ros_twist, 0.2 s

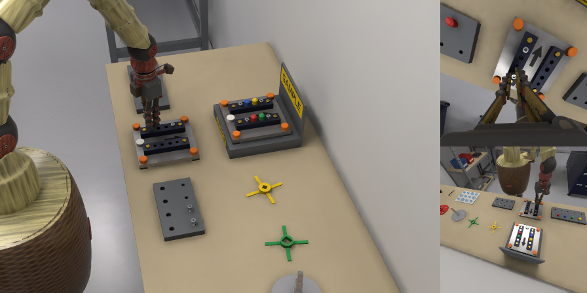R 419 339 71, 0 0 -100, 44 -90 0, 10. Base. Camera 308 -1055 1298, 17 70 -69, 97 -23 0

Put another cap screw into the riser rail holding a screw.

twist: {linear: {x: 0.001, y: 0.001, z: -0.024}, angular: {x: 0.00, y: 0.00, z: 0.00}}
gripper: {position: 0.000}
cmd_vel: {linear: {x: 0.000, y: 0.000}, angular: {z: 0.00}}
